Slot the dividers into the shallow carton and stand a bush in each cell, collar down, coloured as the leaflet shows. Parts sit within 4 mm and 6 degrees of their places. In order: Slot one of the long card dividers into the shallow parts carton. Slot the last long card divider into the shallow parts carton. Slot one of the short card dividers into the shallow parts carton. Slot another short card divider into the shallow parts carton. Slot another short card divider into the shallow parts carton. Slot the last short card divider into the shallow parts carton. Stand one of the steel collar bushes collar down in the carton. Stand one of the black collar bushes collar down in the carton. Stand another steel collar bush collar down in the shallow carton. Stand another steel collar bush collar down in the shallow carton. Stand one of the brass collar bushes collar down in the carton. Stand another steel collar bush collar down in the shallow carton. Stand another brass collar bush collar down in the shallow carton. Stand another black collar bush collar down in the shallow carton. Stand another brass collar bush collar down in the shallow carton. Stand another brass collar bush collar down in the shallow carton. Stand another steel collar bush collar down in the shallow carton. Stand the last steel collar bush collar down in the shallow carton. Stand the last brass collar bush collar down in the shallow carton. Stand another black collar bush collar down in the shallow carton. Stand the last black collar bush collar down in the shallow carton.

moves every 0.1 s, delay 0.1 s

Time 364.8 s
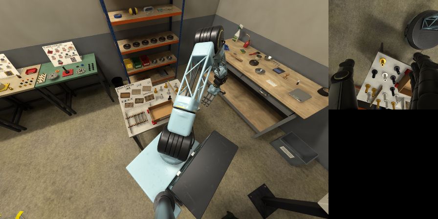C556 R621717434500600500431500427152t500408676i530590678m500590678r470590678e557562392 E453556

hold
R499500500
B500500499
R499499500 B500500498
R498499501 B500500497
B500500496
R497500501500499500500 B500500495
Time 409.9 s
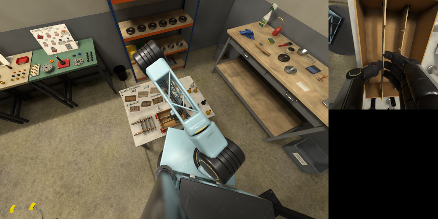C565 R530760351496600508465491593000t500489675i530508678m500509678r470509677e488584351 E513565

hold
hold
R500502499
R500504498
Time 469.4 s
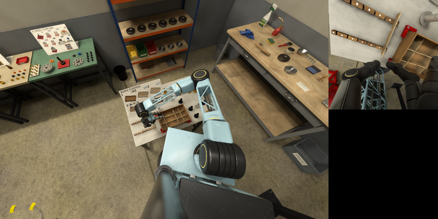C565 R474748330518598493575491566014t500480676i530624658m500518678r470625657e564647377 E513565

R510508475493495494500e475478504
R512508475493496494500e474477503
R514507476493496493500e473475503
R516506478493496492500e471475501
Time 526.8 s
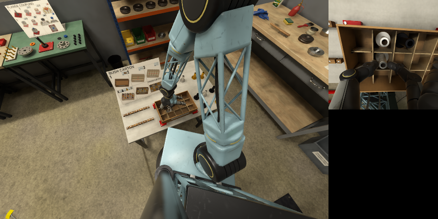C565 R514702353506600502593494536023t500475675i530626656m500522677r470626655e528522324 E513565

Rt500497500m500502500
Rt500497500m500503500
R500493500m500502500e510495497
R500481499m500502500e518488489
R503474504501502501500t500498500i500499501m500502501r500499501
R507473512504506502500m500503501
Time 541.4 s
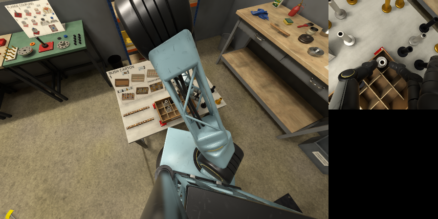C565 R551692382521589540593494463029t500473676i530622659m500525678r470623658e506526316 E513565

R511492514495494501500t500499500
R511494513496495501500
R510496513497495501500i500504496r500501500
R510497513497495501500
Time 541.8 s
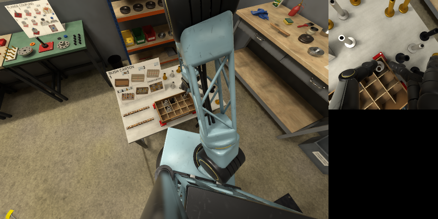C565 R556690388517592536596494472030t500472676i530622659m500525678r470624657e523521320 E513565

R510496513497495502500
R511497513497495502500
R512497515498496501500
R511497515498496501500
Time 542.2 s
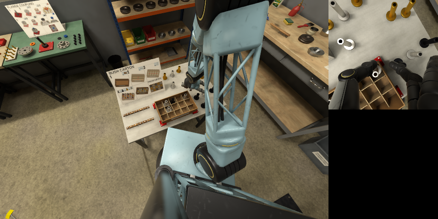C565 R560689394513593533598494479030t500472676i530622659m500525678r470625657e538519323 E513565

R510498515497496501500
R512498515497496501500
R512498516497496501500
R513497519497495501500e535504507
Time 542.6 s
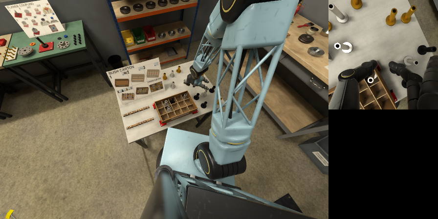C565 R565688400511595530599494485030t500472676i530622659m500525678r470625657e553520326 E513565

R516498521497494501500e533505508
R517498522497494501500e532507509
R521499527496494501500e532511513
R525501533495492500500e533516517
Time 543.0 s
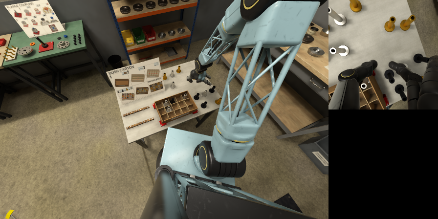C565 R572687410508596526600494494030t500472676i530622659m500525678r470625657e567523331 E513565

R526502537494491500500e535519518
R526502536494491500500
R526501536495491500500
R527502537495491500500
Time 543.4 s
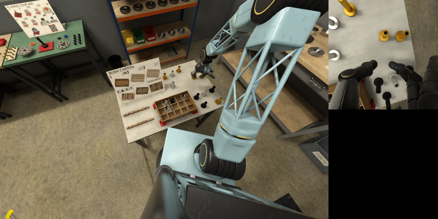C565 R583687425505598518600494507030t500472676i530622659m500525678r470625657e581532339 E513565

R526503537494490499500
R526504536493489499500
R524507534493488498500
R522509530493487498500
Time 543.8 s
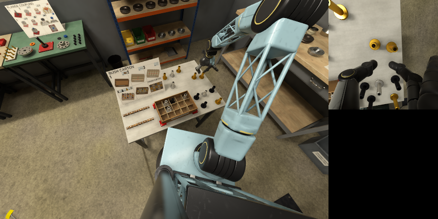C565 R595688440504600509597494523030t500472676i530622659m500525678r470625657e591545348 E513565

R515509520495490498500
R508508510497495498500
R503504504499498499500
R501502502500499499500
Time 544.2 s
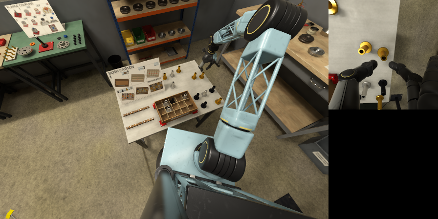C565 R600692448505600502593494536030t500472676i530622659m500525678r470625657e593554354 E513565

hold
hold
R500500500
hold
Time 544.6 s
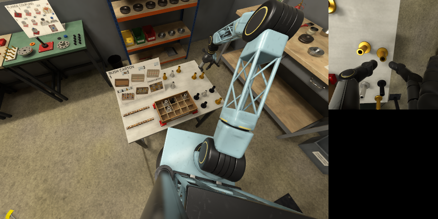C565 R601693448506600502593494536030t500472676i530622659m500525678r470625657e592554354 E513565

Rt500499500m500501500
R501505500t500496500m500505500
R502512500t500495500e506508503
R502519500e507512506
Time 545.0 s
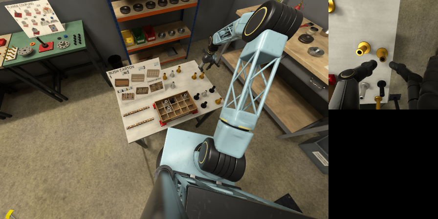C565 R601695448506600502593493536036t500469676i530622659m500528678r470625657e593555355 E513565

R502522500m500502500e504513507
R502518500e502511506
R502511500e502507504
R502505500500500501500e501503502
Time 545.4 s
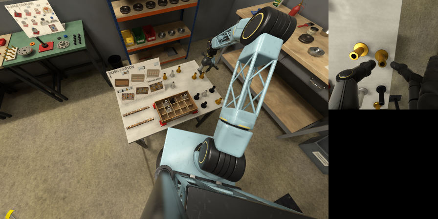C565 R602702448506600502593494536040t500467676i530622659m500530678r470625657e595560357 E513565

Re500501501
hold
hold
R499501500t500502500i500503498m500498500
R498502500t500505500m500495500
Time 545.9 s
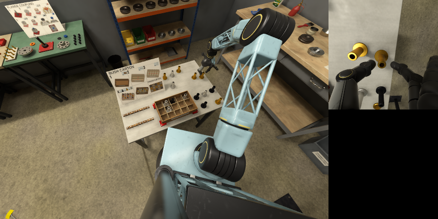C565 R602703448505600502593494536040t500467676i530623659m500530678r470625657e595560357 E513565

R498502500t500509500m500491500
Rt500506500m500495500
Rt500506500m500494500
Rt500501500m500499500
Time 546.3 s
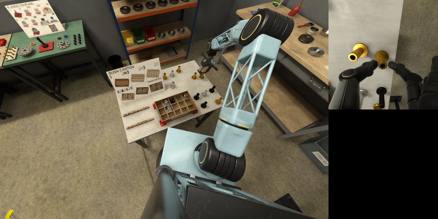C565 R601704448505600502593494536026t500474676i530624657m500523678r470625657e594561358 E513565

Rt500505498i500498502m500491497r500498502
Rt500511496i500493506m500483494r500494505
Rt500517493i500493506m500475489r500493506
Ri500492506r500492506
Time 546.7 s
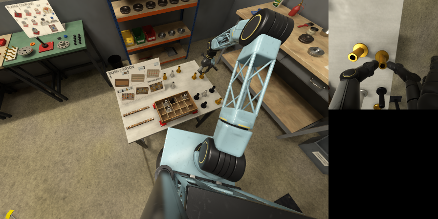C565 R601704448505600502593494536019t500477675i530620661m500518677r470620661e595561358 E513565

Rt500517494i500492506r500492506
Rt500516494i500492506m500478491r500492506
Ri500492505r500492505
Rt500515495i500492505r500492505
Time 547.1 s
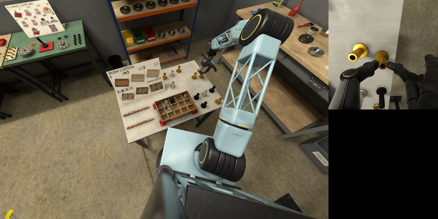C565 R601704448505600502593494536018t500477675i530611668m500518677r470611668e595561358 E513565

Ri500492505m500479491r500492505
R500498500i500492505r500492505
Ri500492505m500480492r500492505
Rt500514495i500494503r500494503
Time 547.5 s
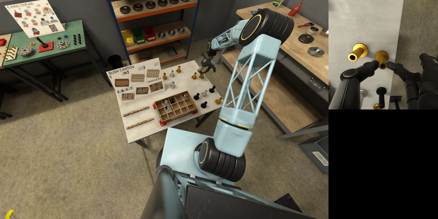C565 R601704448505600502593494536018t500477675i530601674m500518677r470601674e595561358 E513565

Rt500513495m500481492
hold
Ri500511494m500481493r500511493
hold
Ri500511493r500511493
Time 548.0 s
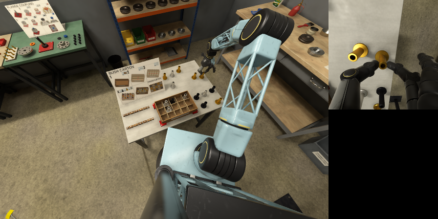C565 R601704448505600502593494536018t500477675i530605671m500519677r470605671e595561358 E513565

Ri500511493m500481492r500511493
Ri500511492r500511493
Ri500511492r500511492
Ri500504497r500510492
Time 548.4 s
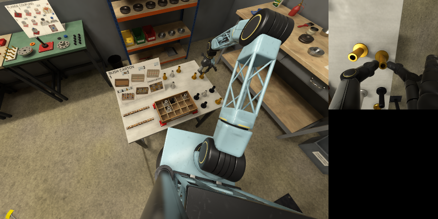C565 R601704448505600502593494536018t500477675i530616664m500519677r470618663e594561358 E513565

Ri500504497r500508493
hold
hold
R500489500
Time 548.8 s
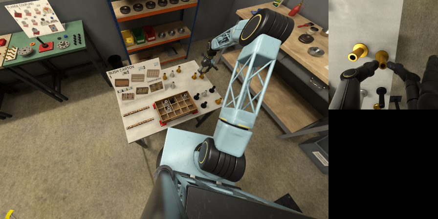C565 R601704448505600502593494536018t500477675i530620662m500519677r470626656e595561358 E513565

R501477500
R501466499
R499462497
R497460497e498478485
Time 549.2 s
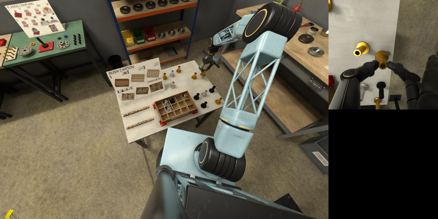C565 R601691448505600503593494536018t500477675i530620662m500519677r470626656e593553353 E513565

R493462494e498478485
R487472486e494477484
R479483477e489476484
R474490471e487476484
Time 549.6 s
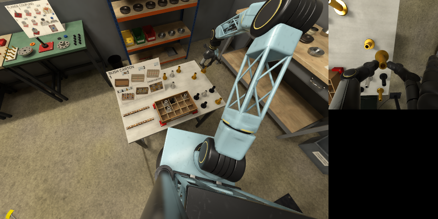C565 R596679442505600503593494536018t500477675i530620662m500519677r470626656e591543346 E513565

R474491470e487476483
R475493470e487479484
R475494470e488481484
R474494469e488481484
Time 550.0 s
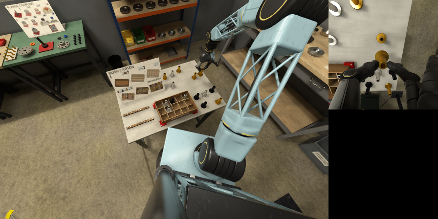C565 R585677429505600503593494536018t500477675i530620662m500519677r470626656e585533339 E513565

R474494469e487481484
R473495469e486483485
R473497471e486485485
R473499472e486487487
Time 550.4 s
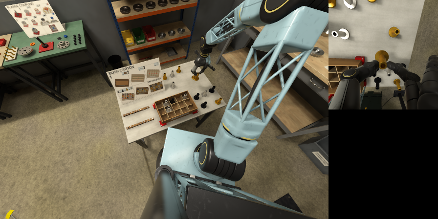C565 R573675416505600503593494536018t500477675i530620662m500519677r470626656e579526332 E513565

R472499472e486488488
R472498470e486487486
R472498468e485487485
R474498468e485488485
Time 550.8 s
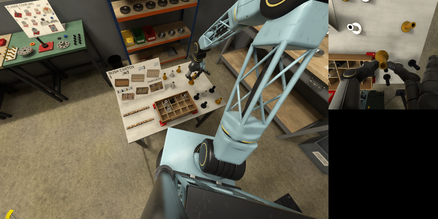C565 R561675404505600503593494536018t500477675i530620662m500519677r470626656e572520326 E513565

R474499470e486490486
R474500470e487491487
R474500470e487491487
R475501470e486492489
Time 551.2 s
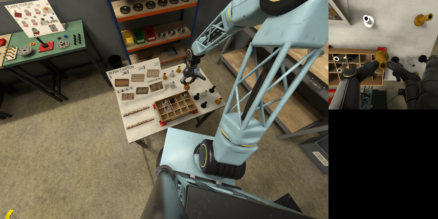C565 R550675391505600503593494536018t500477675i530620662m500519677r470626656e565515320 E513565

R475502472e486493490
R475505473e486496493
R476509475e486499497
R484521484e488507511
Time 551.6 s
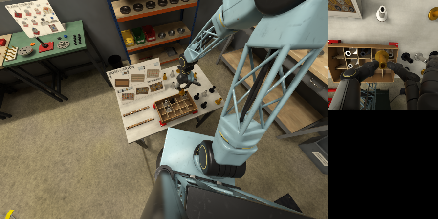C565 R539678379505600502593494536018t500477675i530620662m500519677r470626656e559513317 E513565

R493531494500500500500e490514523
R498529498e493515522
R499518498
R501507498
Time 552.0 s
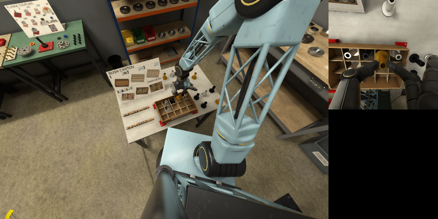C565 R537689377506600502593494536018t500477675i530620662m500519677r470626656e556519325 E513565

R501502500
hold
hold
hold
R501501502
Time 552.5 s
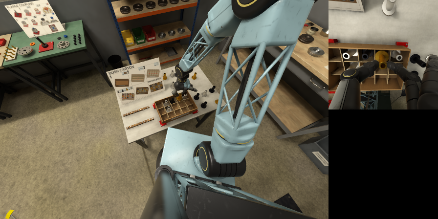C565 R537690377505600502593494536018t500477675i530620662m500519677r470626656e555519326 E513565

R501504505
R501510504
R501514502
R501517500
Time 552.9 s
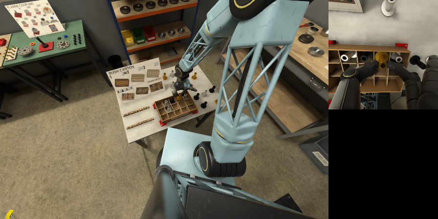C565 R537693379505600502593494536018t500477675i530620662m500519677r470626656e554522330 E513565

R500518500
R500516499
R500512499
R500507499
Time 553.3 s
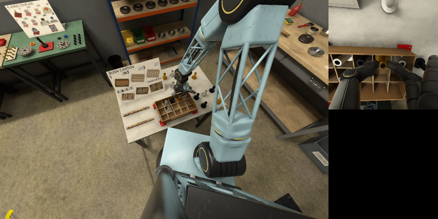C565 R537701379505600502593494536018t500477675i530620662m500519677r470626656e552526335 E513565

R500503499
R500500500
R500499500
hold
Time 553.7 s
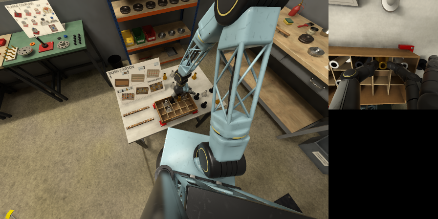C565 R537703379505600502593494536018t500477675i530620662m500519677r470626656e551527336 E513565

hold
R500500500t500507498i500502498m500490497
Rt500501500i500501500m500499500
R500500500t500499500m500501500
hold
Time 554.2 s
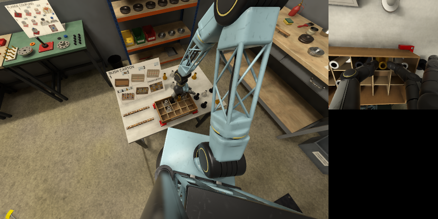C565 R537703379505600502593494536021t500476676i530619662m500520678r470626656e551527336 E513565

Rt500499499m500501499
Ri500499501m500501500
Rt500496500m500504500
Rt500496500
Ri500501500
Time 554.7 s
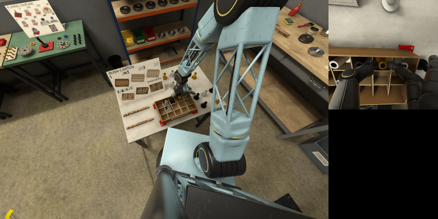C565 R537703379505600502593494536027t500473675i530619662m500523678r470626656e551527336 E513565

Rt500499500i500503497m500503500r500499501
Ri500504496
Ri500504496
Ri500505496
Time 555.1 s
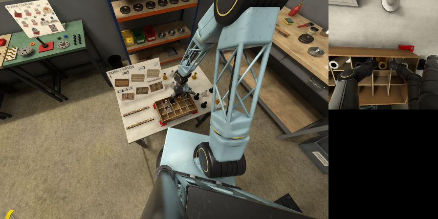C565 R537703379505600502593494536031t500472675i530618663m500526678r470625656e551527336 E513565

hold
Ri500505496
Ri500504496
hold
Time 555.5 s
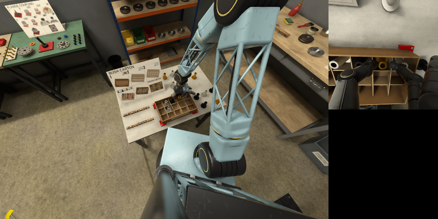C565 R537703379505600502593494536031t500472675i530623659m500526678r470625657e551527336 E513565

hold
R501490500i500501499
R501478501
R499469507e514485482
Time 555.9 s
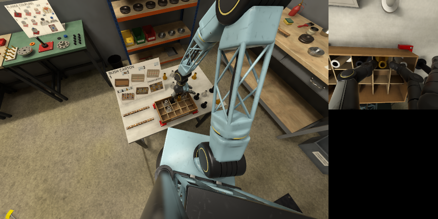C565 R537698379505600503593494536031t500472675i530625657m500526678r470625657e552524332 E513565

R496468516e514488485
R492475528e509496495
R489485535e505505507
R488493539e501512516
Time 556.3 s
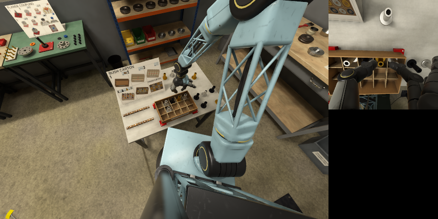C565 R534687390506600503593494536031t500472675i530625657m500526678r470625657e556522330 E513565

R487497541e498515519
R487499540e497517520
R488502540e497519521
R490507540e496521523
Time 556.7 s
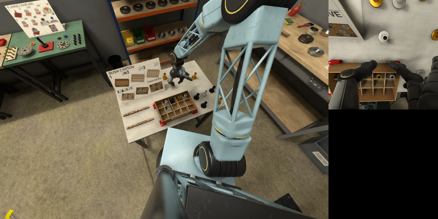C565 R529687407506600502593494536031t500472675i530625657m500526678r470625657e556529338 E513565

R491510537e496523523
R494512526e496518518
R496510513e496512511
R498506505e498506505
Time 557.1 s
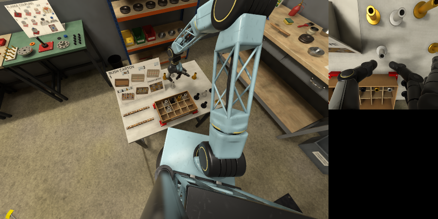C565 R526692418506600502593494536031t500472675i530625657m500526678r470625657e554537346 E513565

R499503502
hold
hold
hold
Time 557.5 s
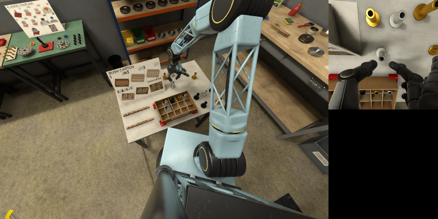C565 R526692419505600502593494536031t500472675i530625657m500526678r470625657e554537347 E513565

R500506500t500496500m500504500
R499513500
R499520501
R500522501500500499500
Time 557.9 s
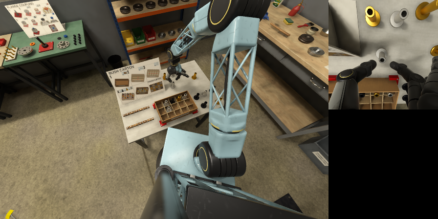C565 R526697419505600502593494536038t500468675i530625657m500530678r470625657e553540349 E513565

R501518500
R500511501
R500505500
R500502500
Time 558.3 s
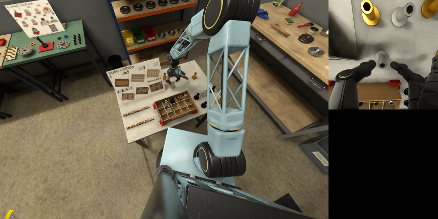C565 R526703420506600502593493536039t500468675i530625657m500530678r470625657e551544352 E513565

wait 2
Rt500501500m500499500
R500500499t500504500m500495500
Rt500508500m500492500
Rm500494500
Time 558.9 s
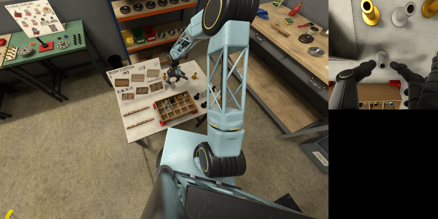C565 R526703419506600502593493536032t500471675i530625657m500526678r470625657e551544352 E513565

Rt500504499i500498502m500493498r500498502
Rt500500501i500500501m500499500r500499500
Rt500502501m500497501r500499500
Rt500504500m500498501r500501499
